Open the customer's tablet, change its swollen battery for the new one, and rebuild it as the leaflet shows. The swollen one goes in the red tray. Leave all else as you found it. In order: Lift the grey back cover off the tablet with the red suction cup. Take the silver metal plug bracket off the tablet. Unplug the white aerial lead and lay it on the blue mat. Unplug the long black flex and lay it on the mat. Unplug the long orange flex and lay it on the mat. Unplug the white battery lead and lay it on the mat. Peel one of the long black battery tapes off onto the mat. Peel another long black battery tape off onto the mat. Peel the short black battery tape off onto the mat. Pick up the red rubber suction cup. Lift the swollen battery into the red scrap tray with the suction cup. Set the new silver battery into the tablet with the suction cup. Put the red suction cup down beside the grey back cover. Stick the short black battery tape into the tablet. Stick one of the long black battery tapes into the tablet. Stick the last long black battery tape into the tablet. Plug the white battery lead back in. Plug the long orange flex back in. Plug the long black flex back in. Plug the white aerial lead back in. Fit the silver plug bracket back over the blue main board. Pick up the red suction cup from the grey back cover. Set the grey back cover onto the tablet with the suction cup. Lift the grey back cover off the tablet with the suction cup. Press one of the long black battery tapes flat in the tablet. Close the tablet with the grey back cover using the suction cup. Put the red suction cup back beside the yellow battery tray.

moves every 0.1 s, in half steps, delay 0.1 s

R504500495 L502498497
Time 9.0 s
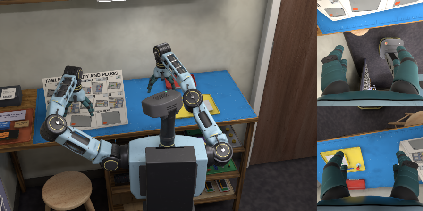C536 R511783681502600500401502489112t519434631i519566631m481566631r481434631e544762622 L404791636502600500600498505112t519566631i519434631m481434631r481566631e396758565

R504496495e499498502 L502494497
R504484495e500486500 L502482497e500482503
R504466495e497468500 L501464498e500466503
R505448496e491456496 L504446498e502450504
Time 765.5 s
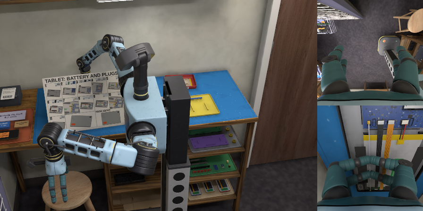C536 R394842760499600501522501402000t519495608i519504608m481504608r481495608e443740721 L421758488499600502484498599112t519566631i519434631m481434631r481566631e492725487

R501502498
hold
hold
hold
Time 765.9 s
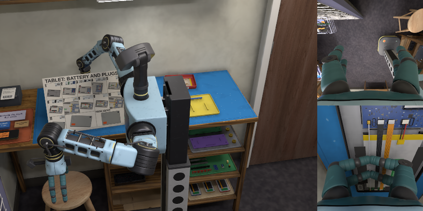C536 R394842760500600501522501402000t519495608i519504608m481504608r481495608e443740721 L421758488499600502484498599112t519566631i519434631m481434631r481566631e492725487

hold
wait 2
R503502500
hold
R503500500
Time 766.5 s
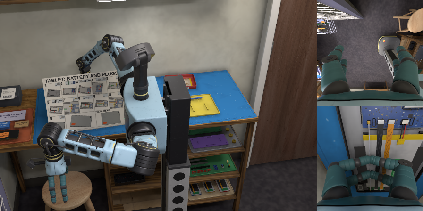C536 R394842760499600501522501402000t519495608i519504608m481504608r481495608e443741721 L421758488499600502484498599112t519566631i519434631m481434631r481566631e492725487

hold
R501500498
hold
hold
hold
R501502498
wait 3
R503504500
hold
hold
R501502498
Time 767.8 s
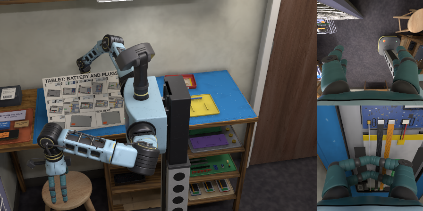C536 R394842760499600501522502402000t519495608i519504608m481504608r481495608e443741721 L421758488499600502484498599112t519566631i519434631m481434631r481566631e492724487

hold
hold
R503500500
hold
R501500498
hold
R501498498
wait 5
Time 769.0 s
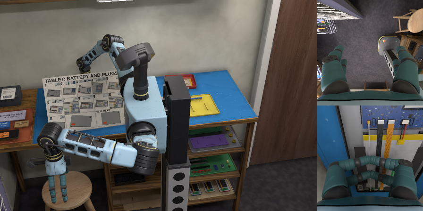C536 R394842760499600501522501402000t519495609i519504608m481504608r481495608e443740721 L421758488499600502484498599112t519566631i519434631m481434631r481566631e492725487

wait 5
R501496498
hold
R503494500
hold
hold
hold
hold
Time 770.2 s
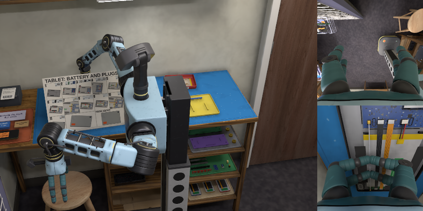C536 R394842760499600501522501402000t519495609i519504608m481504608r481495608e443740721 L421758488499600502484498599112t519566631i519434631m481434631r481566631e492725487

hold
hold
hold
hold
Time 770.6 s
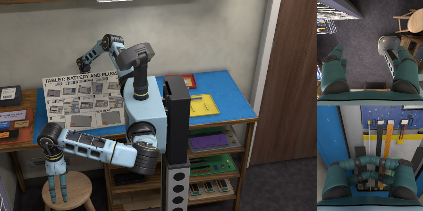C536 R394842760499600501522501402000t519495609i519504608m481504608r481495608e443740721 L421758488499600502484498599112t519566631i519434631m481434631r481566631e492725487

hold
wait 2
R501500498
hold
R501502498
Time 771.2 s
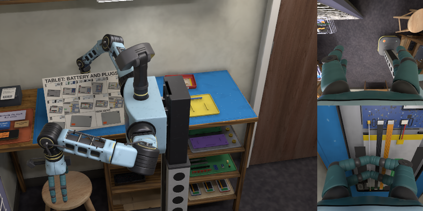C536 R394842760499600501522501402000t519495609i519504608m481504608r481495608e443740721 L421758488499600502484498599112t519566631i519434631m481434631r481566631e492725487

hold
hold
R501500498
hold
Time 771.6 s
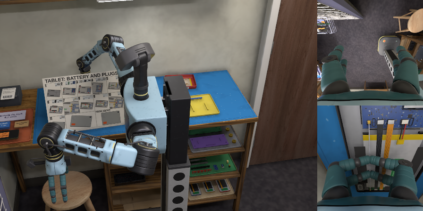C536 R394842760499600501522501402000t519495609i519504608m481504608r481495608e443740721 L421758488499600502484498599112t519566631i519434631m481434631r481566631e492725487

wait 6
R501502498
R501500498
hold
hold
hold
hold
R501502498
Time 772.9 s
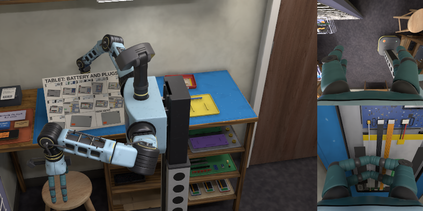C536 R394842760499600501522501402000t519495608i519504608m481504608r481495608e443740721 L421758488499600502484498599112t519566631i519434631m481434631r481566631e492725487

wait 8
Ri500498498m500498498r500502498
Rt500499500i500501500m500501500r500499500
Rt500496501i500505501m500505501r500496501
Rt500495501i500506501m500505501r500495501
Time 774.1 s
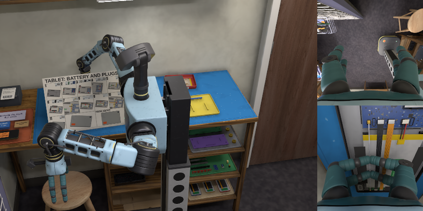C536 R394842759499600501522501402000t519494608i519505608m481506608r481494608e443741721 L421758488499600502484498599112t519566631i519434631m481434631r481566631e492724487

hold
Rt500496501i500504501m500503501r500496501
R503500502i500503501m500503501
Rt500497501m500503501r500497501
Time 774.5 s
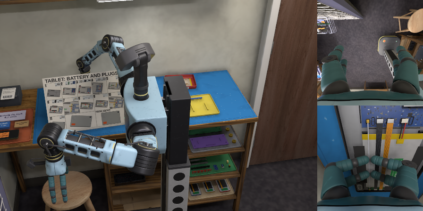C536 R394842759499600501522501402004t519490609i519510609m481509609r481490608e443741721 L421758487499600502484498599112t519566631i519434631m481434631r481566631e492725487

Ri500502501
Rm500502501r500498501
Rt500499501
Rt500501500i500499499m500499499r500501500
Rt500502499i500496498m500496498r500504498
hold
Rt500502499m500496498
Rt500500501i500500501m500500501r500500501
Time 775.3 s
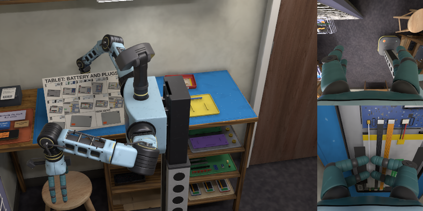C536 R394842760499600501522501402000t519491607i519508607m481508607r481492607e443741721 L421758488499600502484498599112t519566631i519434631m481434631r481566631e492725487

R501498498t500499502i500503502m500503502r500497502
Rt500498502m500503502
Rt500498502i500502501
R502498501t500498502
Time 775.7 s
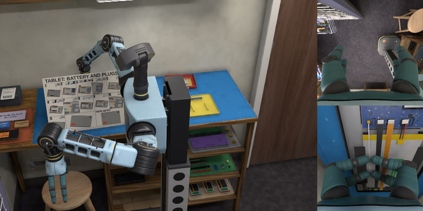C536 R394842759499600501522501402003t519491609i519510609m481509609r481490608e443740721 L421758488499600502484498599112t519566631i519434631m481434631r481566631e492725487

R502496501
R502494501
R500492500t500498501
R501492498
R503492500t500500499
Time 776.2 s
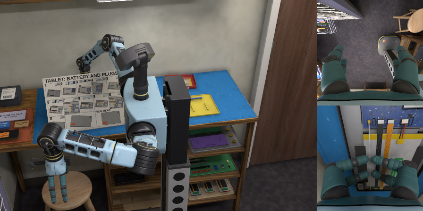C536 R394841760499600501522501402005t519489610i519510609m481510609r481490609e443740720 L421758488500600502484498599112t519566631i519434631m481434631r481566631e492725487

R504492498t500501499
R503492500
R503490500
hold
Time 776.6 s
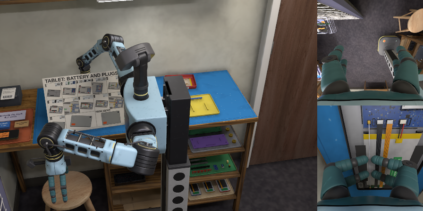C536 R394840760499600501522501402004t519489609i519510609m481510609r481490609e443739720 L421758488499600502484498599112t519566631i519434631m481434631r481566631e492725487

R501494498
R501496498
hold
hold
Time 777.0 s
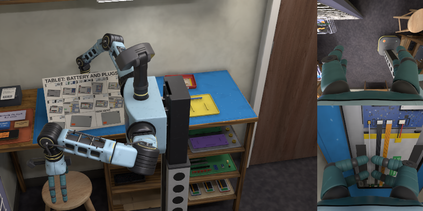C536 R394839760499600501522501402004t519490609i519510609m481510609r481490609e443739720 L421758488499600502484498599112t519566631i519434631m481434631r481566631e492725487

R515490497500492500500t500495500i500505500m500505500r500495500
R528482494500484500500
R540476490500472500500
R547476488500464500500
R550482488500460500500
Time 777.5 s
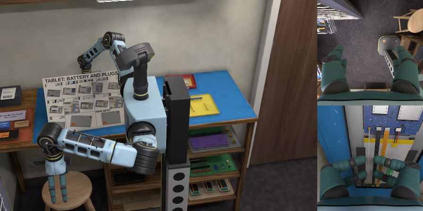C536 R398837759499600501532502405013t519485609i519514609m481514609r481485609e447734720 L421758488500600502484498599112t519566631i519434631m481434631r481566631e492725487

R551488489500458500500
R551494489500458500500
R550496491498458499500
R549498489500456497500
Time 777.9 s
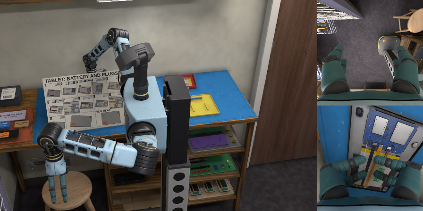C536 R405835757498600501553502415014t519485609i519515609m481515609r481485609e453729719 L421758488500600502484498599112t519566631i519434631m481434631r481566631e492725487

R549498489501456498500
R550500488500456500500
R551498489500458500500
R550498491500458500500
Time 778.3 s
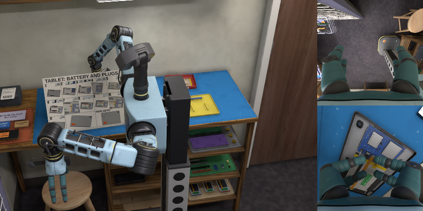C536 R412835754498600501573502431014t519485609i519515609m481515609r481485609e458726719 L421758488500600502484498599112t519566631i519434631m481434631r481566631e492724487

R551500489498458499500
R550500488498458499500
R550500488498458499500
R549500489500458500500
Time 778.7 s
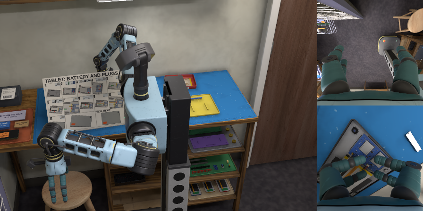C536 R419835752498600501587502451014t519485609i519515609m481515609r481485609e464724718 L421758488500600502484498599112t519566631i519434631m481434631r481566631e492724487

R550498491500456500500
R551498489500456500500
R551498489500456500500
R550498491501458498500
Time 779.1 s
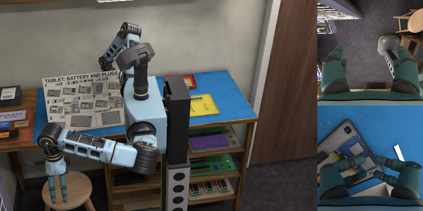C536 R427835750498600500597502474014t519485609i519515609m481515609r481485609e470722717 L421758488500600502484498599112t519566631i519434631m481434631r481566631e492724487

R549500489500458500500
R549500489498458499500
R550504488498458499500
R549510489500460500500
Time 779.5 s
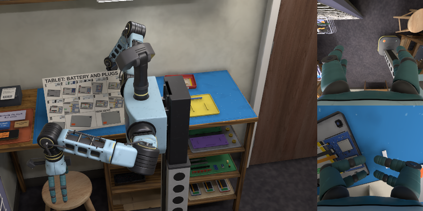C536 R435835747498600500600502501014t519485609i519515609m481515609r481485609e475721716 L421758488500600502484498599112t519566631i519434631m481434631r481566631e492724487

R544516489500462500500
R539524489500470500500
R533528490501476498500
R522522491
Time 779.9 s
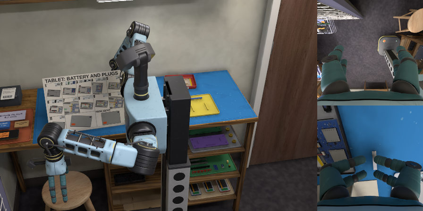C536 R441838744498600499598502519014t519485609i519515609m481515609r481485609e479721717 L421758488499600502484498599112t519566631i519434631m481434631r481566631e492724487

hold
R505502496500498500500
hold
hold
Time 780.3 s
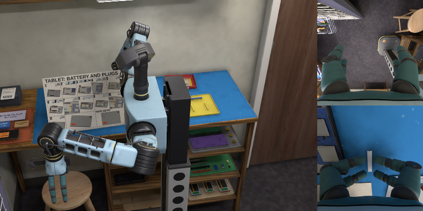C536 R443840743498600500597502523014t519485609i519515609m481515609r481485609e478722717 L421758488499600502484498599112t519566631i519434631m481434631r481566631e492724487

hold
R500504500
R500510500498500499500
R500512500
R500512500
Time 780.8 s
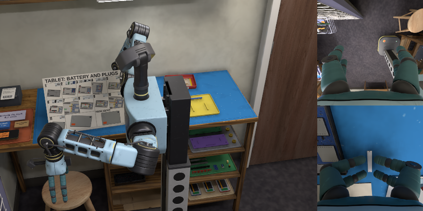C536 R443841743499600499597501523014t519485609i519515609m481515609r481485609e478723718 L421758488499600502484498599112t519566631i519434631m481434631r481566631e492724487

R500508500
hold
hold
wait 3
R502502501
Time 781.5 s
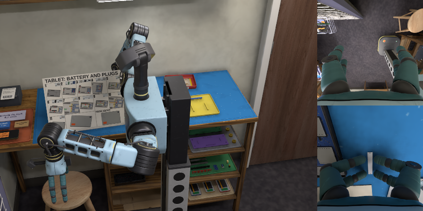C536 R443842743499600499597501523014t519485609i519515609m481515609r481485609e477723718 L421758488499600502484498599112t519566631i519434631m481434631r481566631e492724487

hold
R503504500
R501504498
hold
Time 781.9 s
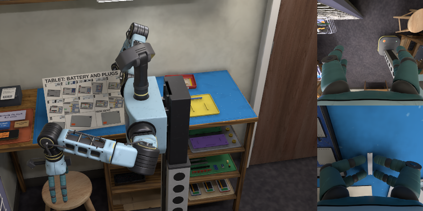C536 R443843744499600499597501523014t519485609i519515609m481515609r481485609e477724718 L421758488499600502484498599112t519566631i519434631m481434631r481566631e492724487

hold
hold
Rt500505500i500495500m500495500r500505500
R503500500
Rt500505500i500495500m500495500r500505500
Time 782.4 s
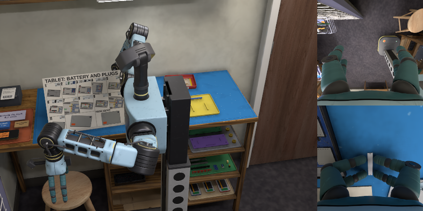C536 R443843743499600499597501523006t519489609i519511609m481511609r481489609e477724719 L421758488499600502484498599112t519566631i519434631m481434631r481566631e492724487

Rt500505500i500495500m500495500r500505500
Rt500505500i500495500m500495500r500505500
Rt500500499i500501500m500497500r500503500
Rt500502498i500497498m500497498r500502498
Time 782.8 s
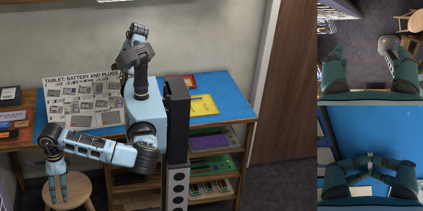C536 R443843743499600499597501523000t519492609i519508609m481507609r481493609e477724718 L421758487499600502484498599112t519566631i519434631m481434631r481566631e492724487

Rt500504498i500495497m500495497r500505497
Rt500505498i500494496m500495496r500505496
hold
Rm500495497
Rr500505497
hold
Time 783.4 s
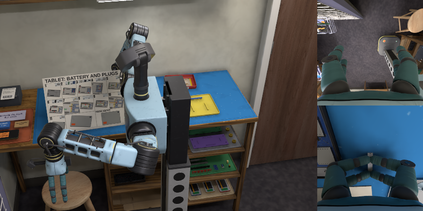C536 R443843743499600499597501523000t519494609i519507609m481507609r481493609e477724718 L421758488499600502484498599112t519566631i519434631m481434631r481566631e492724487

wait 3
R502498501
R502496501
R502492501
R500490500
R501490498
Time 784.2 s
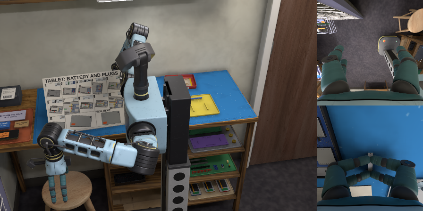C536 R443842744499600499597501523000t519494609i519507609m481506609r481493609e477723718 L421758488499600502484498599112t519566631i519434631m481434631r481566631e492724487

R501490498
R501490498
R502490501
hold
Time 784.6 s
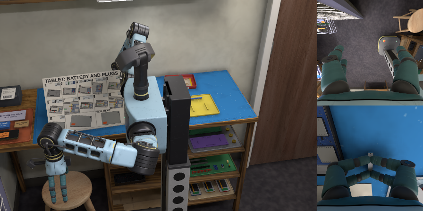C536 R443841743499600499597501523000t519494609i519507608m481506609r481493609e478722717 L421758488499600502484498599112t519566631i519434631m481434631r481566631e492724487

hold
hold
hold
R492488501
R481480505
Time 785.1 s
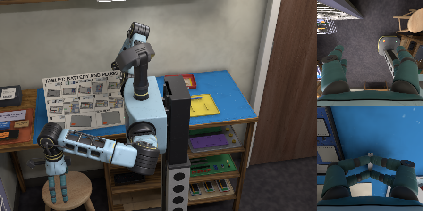C536 R443840744499600499597501523000t519494609i519507608m481506609r481493609e478722717 L421758488499600502484498599112t519566631i519434631m481434631r481566631e492724487

R464478508500498503500
R451482511
R440490512
R433496514
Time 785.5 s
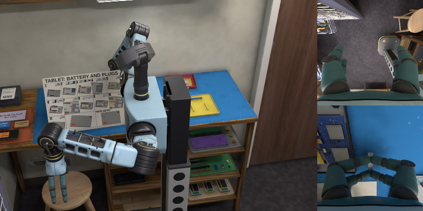C536 R436837745498600499597502524000t519494609i519507608m481506609r481493609e477722718 L421758488499600502484498599112t519566631i519434631m481434631r481566631e492724487

R431498515500500500500
R429500516
R429500516
R431502515
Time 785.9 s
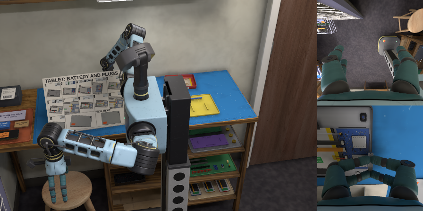C536 R424837748499600499597502524000t519494608i519507608m481506609r481493609e471727721 L421758488499600502484498599112t519566631i519434631m481434631r481566631e492724487

R435504513
R443508512
R454512507
R467516507
